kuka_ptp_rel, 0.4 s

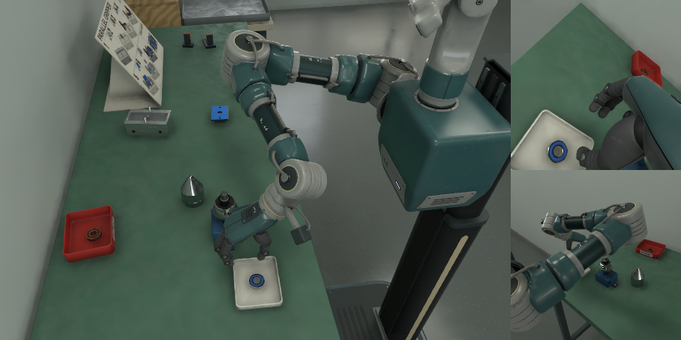R joints 103 9 -101 117 61 -88 110, 436 119 106, 1 0 -100, 100 0 1, 48, tips 15 15 124, 23 78 125, 6 79 125, -10 41 66, -21 39 59. Torso joints 654. Base. Camera 474 609 821, -9 -72 -69, -99 13 -1

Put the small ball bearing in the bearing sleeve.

PTP_REL {A1 -4.60, A2 -2.47, A3 -4.99, A4 2.03, A5 -6.18, A6 -0.26, A7 6.34}
GRIP(48.3)
SET_torso({t1 1.9})
